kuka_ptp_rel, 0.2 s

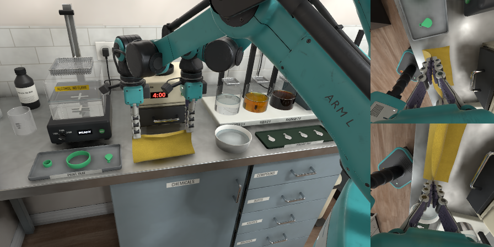R joints 2 37 141 3 93 -47, 543 -185 992, -5 5 -100, 71 -70 -7, 1. L joints -21 58 119 -2 93 66, 663 -60 993, -5 5 -100, 71 -70 -7, 2. Torso joints 275. Camera 215 415 1427, 42 -74 -53, -85 -52 4

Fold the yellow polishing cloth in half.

R: PTP_REL {A1 2.05, A2 4.58, A3 0.35, A4 1.35, A5 1.51, A6 -1.93}
R: GRIP(0.0)
L: PTP_REL {A1 -0.87, A2 6.67, A3 -3.45, A4 -0.69, A5 2.18, A6 0.82}
L: GRIP(0.3)
